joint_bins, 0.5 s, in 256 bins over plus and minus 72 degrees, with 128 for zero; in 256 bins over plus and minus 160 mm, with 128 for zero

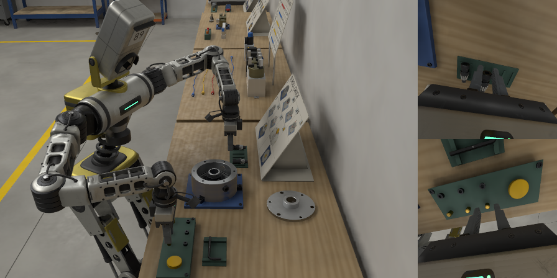R joints 78 60 -80 106 84 -91 19, 431 -281 64, 0 0 -100, 44 -90 0, 30. L joints 109 68 -119 123 -91 76 79, 359 279 54, 1 -1 -100, -43 90 -1, 21. Torso joints 404. Base. Camera 1008 -1063 912, -43 76 -48, 88 48 -2

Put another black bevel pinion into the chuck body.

128 128 128 128 128 128 128 69 134 101 136 141 139 128 165 0 127 128 128 128
